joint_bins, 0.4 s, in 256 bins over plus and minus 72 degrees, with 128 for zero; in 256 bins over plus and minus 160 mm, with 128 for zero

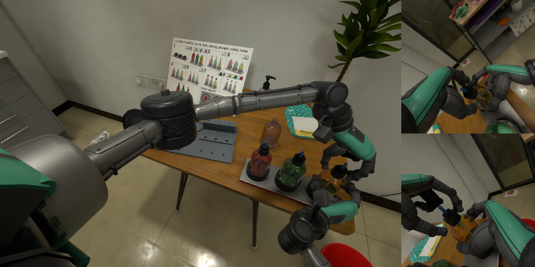R joints 17 27 -54 106 125 87 -9, 509 -153 837, 96 11 -26, 11 -99 0, 54, tips 15 8 124, 24 77 125, 6 78 125, -10 43 56, -22 41 51. L joints 80 5 -79 62 96 -62 -46, 512 -146 889, 1 -2 -100, 9 100 -2, 39, tips 16 -20 124, 24 -74 125, 7 -74 125, -10 -40 64, -22 -39 57. Torso joints 248. Base. Head 27 39. Camera 128 38 1303, 61 35 -71, 45 -89 -5

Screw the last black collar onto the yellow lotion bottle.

128 128 128 128 128 128 128 106 128 128 128 128 128 128 128 128 128 128 128 128 128 128 128 129 138 119 160 70 139 234 105 128 128 128 128 128 128 128 128 128 128 128 130 128 128 128 128 128 128 128 128 128
